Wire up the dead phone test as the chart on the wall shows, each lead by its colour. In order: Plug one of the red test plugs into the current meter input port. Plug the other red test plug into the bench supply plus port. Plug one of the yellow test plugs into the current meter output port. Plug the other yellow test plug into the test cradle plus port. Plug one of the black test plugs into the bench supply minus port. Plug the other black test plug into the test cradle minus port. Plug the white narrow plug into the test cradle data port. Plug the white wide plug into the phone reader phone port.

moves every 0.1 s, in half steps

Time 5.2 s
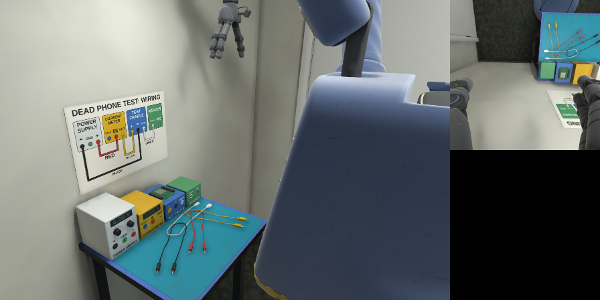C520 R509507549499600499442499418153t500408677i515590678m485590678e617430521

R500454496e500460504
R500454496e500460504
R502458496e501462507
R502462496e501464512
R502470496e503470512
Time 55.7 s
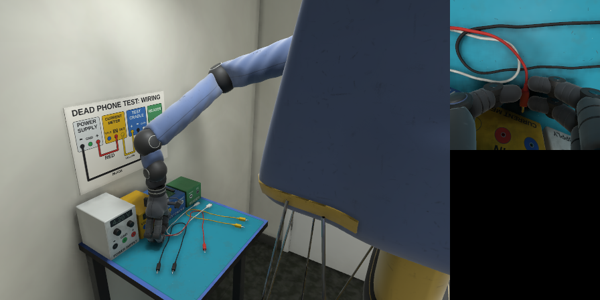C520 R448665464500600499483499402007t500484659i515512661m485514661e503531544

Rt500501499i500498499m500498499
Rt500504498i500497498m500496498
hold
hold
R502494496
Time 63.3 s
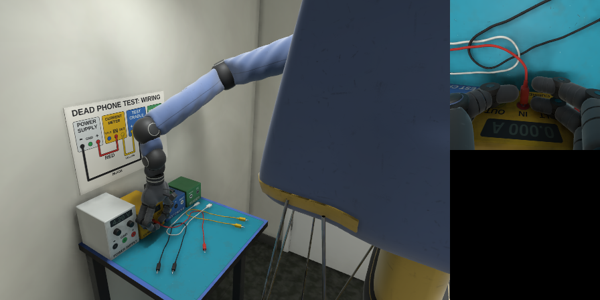C520 R444655468496600502450500413016t500481659i515518660m485519660e506529547

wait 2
R504500495500498500500
R507500494500494500500m500500501
R508500493500494500500
R508500493502494501500m500499500
R508500493502492501500
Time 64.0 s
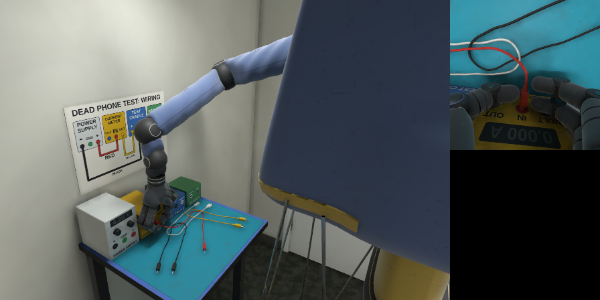C520 R446656467496600502453500411016t500481658i515518660m485519661e506529547

R507498494500494500500
Rm500499500
hold
hold
Rt500505500i500495500m500495500
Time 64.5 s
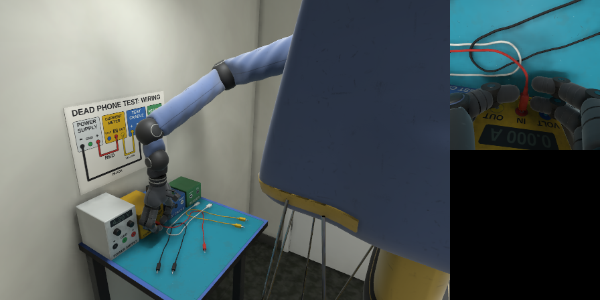C520 R447656467496600502456499410015t500481658i515518660m485518660e506529547

Rm500495500
Ri500495500m500495500
Rt500498500i500495500m500499500
Rt500498500i500495500
Ri500494500
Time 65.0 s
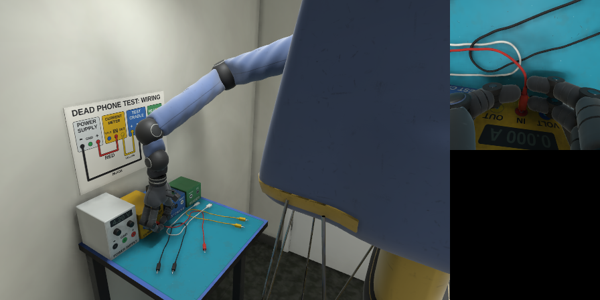C520 R447656467496600502456499410008t500482659i515511661m485514661e506529547

Ri500494499
Ri500494499
Ri500494499
Rt500503499i500498498m500498499
Rt500506497i500496497m500495498
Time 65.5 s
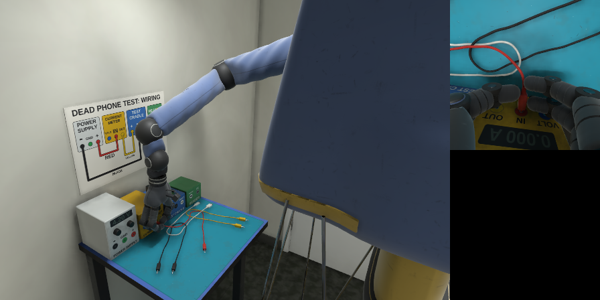C520 R447656467496600502456499410006t500482659i515508661m485514660e506529547

Rt500509496i500494496m500493497
Rt500509496i500493496
R498498499t500507496
R496498498t500507496
R494498499t500508496i500493496m500494497
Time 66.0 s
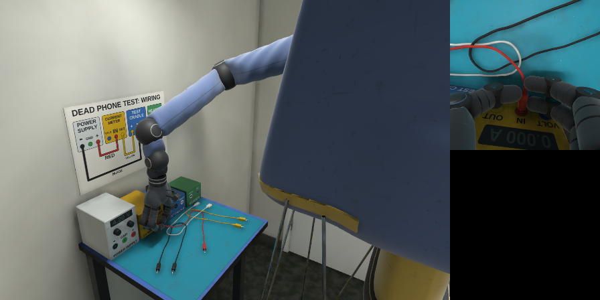C520 R446656467496600502456499410004t500484658i515508661m485513660e506529547

Ri500492496m500493497
R493496501t500509495i500491495m500492496
R492496503t500510495
hold
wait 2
R493496501
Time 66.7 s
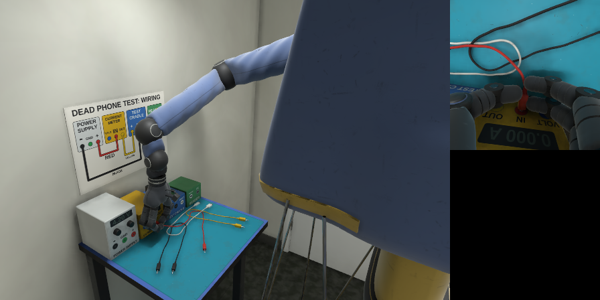C520 R446656467496600502456500410003t500485658i515508661m485512660e506529547

hold
hold
R493498501
hold
hold
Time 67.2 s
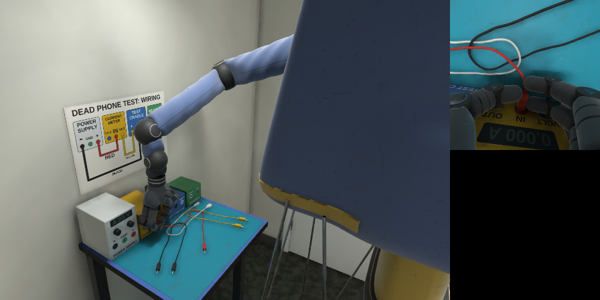C520 R446656467496600502456500410003t500485658i515508661m485512660e506529547

R494496499
hold
hold
hold
R496496500
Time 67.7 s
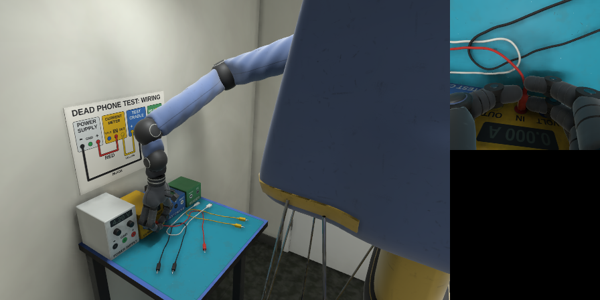C520 R446656467496600502456500410003t500485658i515508661m485512660e506529547

hold
R495496502
R492496503
hold
R491496500
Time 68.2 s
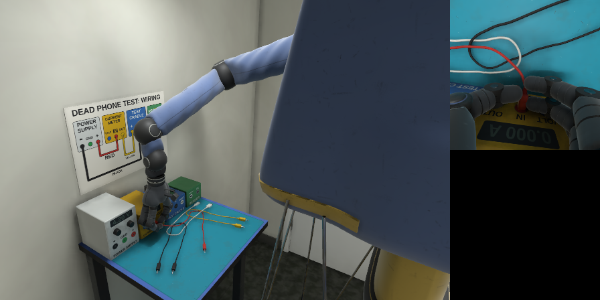C520 R445656467496600502456500410003t500485658i515508661m485512660e506529547

hold
R493496501
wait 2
R496496500t500507496i500492496m500494497
R496498498t500506497i500494497m500495498
Rt500504498i500495498m500496499
Rm500497499
Rt500503499i500496498
Rm500498499
R498496499
Rt500503499i500497498
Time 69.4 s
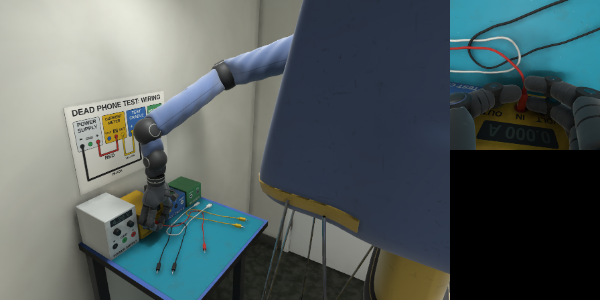C520 R445656467496600502456499410004t500484659i515508661m485512660e506529547

R499498497
R502498496m500498499
R502496495
hold
hold
Rt500503499
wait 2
Rt500502499i500498499m500499499
Rt500499499i500504499m500503499
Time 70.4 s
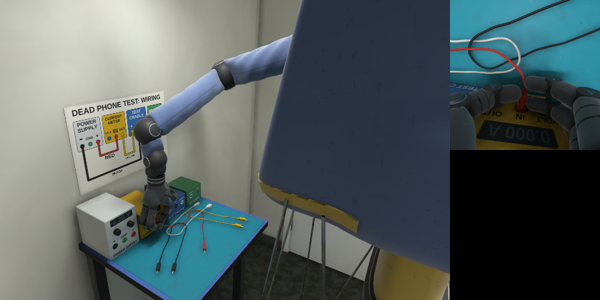C520 R445656467496600502456499410005t500483659i515509661m485513660e506529547

Rt500496500i500510499m500506500
Rt500495500i500511499m500507500
R502498496t500496500
hold
hold
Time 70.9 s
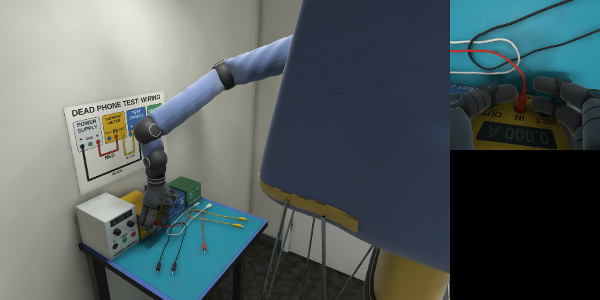C520 R446656467496600502456499410021t500478659i515520660m485520660e506529547

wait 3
R503496499
R503492499e497490501
R502490496
R500488496
R502490496
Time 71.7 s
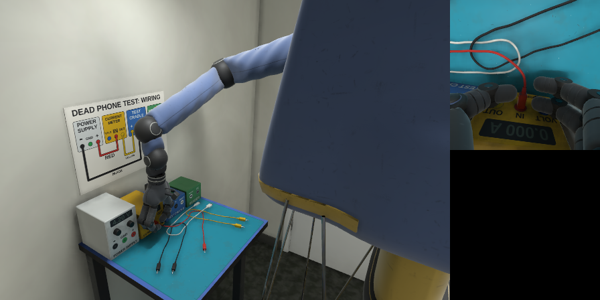C520 R446654467496600502456499410021t500478659i515521660m485520660e505527547

R502488496
R503486493
R505484494501498498500
R508482493501490498500
R510482492500484500500
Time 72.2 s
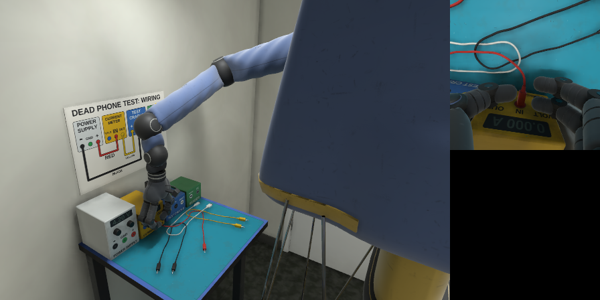C520 R447651466496600502459500409021t500478659i515521660m485520660e505525547

R512482492500480500500
R514484493500476500500
R516484489501474498500
R518486488501472498500
R520490489500470500500
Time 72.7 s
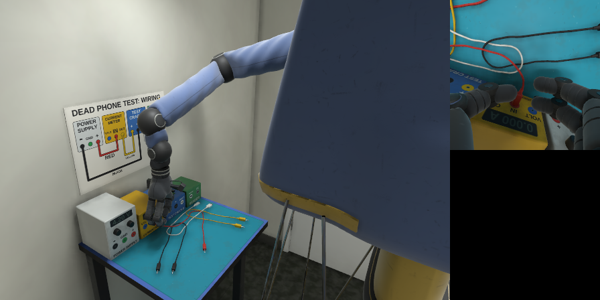C520 R451647464496600501480500402021t500478659i515521660m485520660e505521549

R522492490500470500500
R523494488501470498500e502488505
R523494488499468497500
R523496488499466497500
R525498489501466498500
